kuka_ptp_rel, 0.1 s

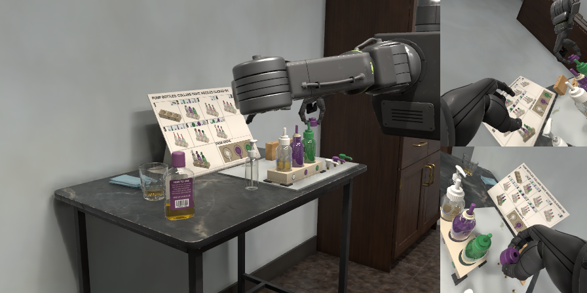R joints 111 64 -117 131 61 -53 56, 460 -182 170, 0 0 -100, 93 37 0, 27, tips 12 19 104, 20 58 105, 5 59 105, -8 35 49, -18 34 44. L joints 76 77 -89 134 10 -16 71, 475 140 222, 48 -43 -77, -57 52 -64, 25, tips 6 -21 104, 17 -79 105, 5 -37 53, -9 -36 47, -18 -35 42. Torso joints 653. Base. Camera -310 1153 397, 65 -73 -20, -75 -66 -1

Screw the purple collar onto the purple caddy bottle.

R: PTP_REL {A1 0.72, A2 -1.75, A3 1.11, A4 -0.85, A5 4.17, A6 1.02, A7 -4.72}
R: GRIP(12.0)
R: SET_thumb({thumb_x -0.1, thumb_y -1.0, thumb_z 1.0})
R: SET_index({index_x 0.2, index_y 1.4, index_z 0.7})
R: SET_ring({ring_x -0.1, ring_y 0.7, ring_z -1.4})
R: SET_little({little_x -0.1, little_y 1.0, little_z -0.1})
L: GRIP(24.6)
